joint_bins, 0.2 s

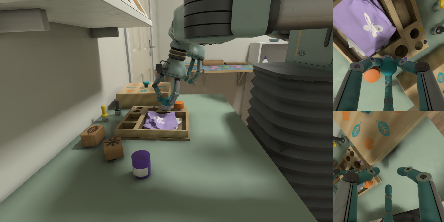R joints 107 57 -105 131 -126 84 33, 456 -222 119, 36 13 -93, -87 -31 -38, 47, tips 0 -32 147, 27 16 146, -27 16 146. L joints 90 2 -92 87 -139 107 53, 523 -75 66, 25 2 -97, 97 1 25, 33, tips 0 24 146, 21 -12 146, -21 -12 146. Torso joints 262. Base. Camera 455 566 261, 10 -93 -35, -99 -10 -3

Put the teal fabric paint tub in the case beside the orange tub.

128 128 128 128 128 128 128 85 128 128 128 128 128 128 128 128 128 128 126 128 118 135 129 120 31 128 128 128 128 128 128 128 128 128 128 128 128 128
